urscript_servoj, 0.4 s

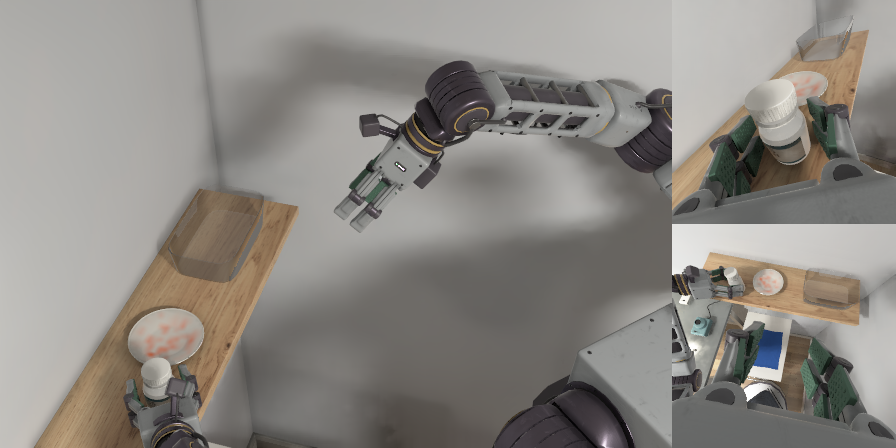R joints 119 -8 -71 71 -85 84 -134, 456 295 291, 34 44 -84, 66 -74 -12, 60. L joints -2 31 58 113 -108 82 -33, 476 642 37, 91 -14 -38, -15 -99 0, 68. Torso joints 426. Camera -308 763 1054, 65 -36 -67, -49 -87 0
servoj([2.0787, -0.1438, -1.2374, 1.2357, -1.4841, 1.4603, -2.3325]) # right
rq_move(118) # right
servoj([-0.0276, 0.5346, 1.0038, 1.9747, -1.8893, 1.4380, -0.5775]) # left
rq_move(100) # left
set_torso([0.426])

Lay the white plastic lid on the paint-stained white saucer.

servoj([-0.0134, 0.7428, 0.9412, 1.9382, -1.9159, 1.5816, -0.4052]) # left
